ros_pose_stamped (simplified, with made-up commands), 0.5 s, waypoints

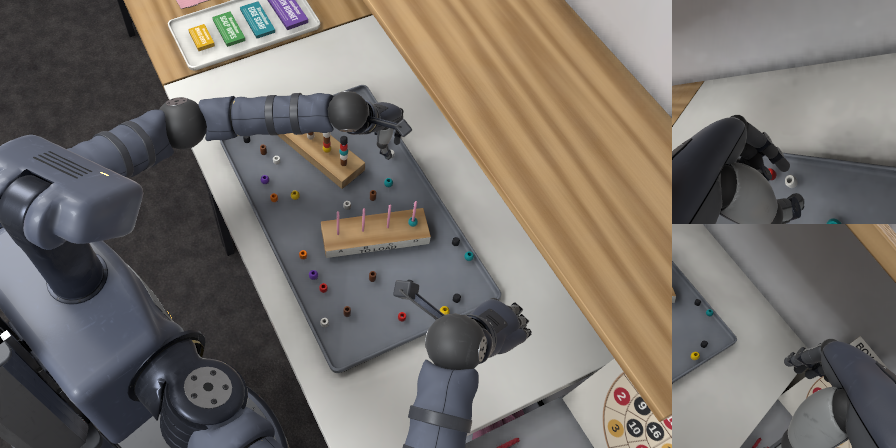R 440 -400 253, 0 0 -100, 100 0 0, 96, tips 15 -12 123, 21 106 124, 4 106 125, -13 107 122, -28 104 102. L 715 36 75, 5 -18 -98, -95 -32 1, 14, tips 15 -26 124, 15 -67 125, 6 -43 74, -10 -40 66, -21 -39 60. Camera -8 -575 1301, 35 38 -85, 73 -68 -1
right_pose: {position: {x: 0.4401, y: -0.4004, z: 0.2525}, orientation: {x: -0.707, y: -0.707, z: 0.000, w: 0.000}}
right_gripper: {position: 0.0960}
right_thumb: {thumb_x: 0.0150, thumb_y: -0.0120, thumb_z: 0.1231}
right_index: {index_x: 0.0211, index_y: 0.1057, index_z: 0.1242}
right_middle: {middle_x: 0.0040, middle_y: 0.1062, middle_z: 0.1253}
right_ring: {ring_x: -0.0125, ring_y: 0.1067, ring_z: 0.1216}
right_little: {little_x: -0.0281, little_y: 0.1044, little_z: 0.1022}
left_pose: {position: {x: 0.7150, y: 0.0358, z: 0.0748}, orientation: {x: 0.808, y: -0.582, z: 0.075, w: 0.057}}
left_gripper: {position: 0.0144}
left_thumb: {thumb_x: 0.0151, thumb_y: -0.0260, thumb_z: 0.1242}
left_index: {index_x: 0.0148, index_y: -0.0673, index_z: 0.1251}
left_middle: {middle_x: 0.0065, middle_y: -0.0434, middle_z: 0.0742}
left_ring: {ring_x: -0.0101, ring_y: -0.0399, ring_z: 0.0663}
left_little: {little_x: -0.0213, little_y: -0.0391, little_z: 0.0598}

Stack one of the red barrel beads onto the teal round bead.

right_pose: {position: {x: 0.4401, y: -0.4003, z: 0.2527}, orientation: {x: -0.707, y: -0.707, z: 0.001, w: 0.000}}
left_pose: {position: {x: 0.7482, y: 0.0915, z: 0.0586}, orientation: {x: 0.821, y: -0.564, z: 0.078, w: 0.053}}
left_gripper: {position: 0.0145}
left_thumb: {thumb_x: 0.0152, thumb_y: -0.0257, thumb_z: 0.1242}
left_index: {index_x: 0.0146, index_y: -0.0674, index_z: 0.1251}
left_middle: {middle_x: 0.0066, middle_y: -0.0434, middle_z: 0.0744}
left_ring: {ring_x: -0.0105, ring_y: -0.0398, ring_z: 0.0657}
left_little: {little_x: -0.0209, little_y: -0.0391, little_z: 0.0602}
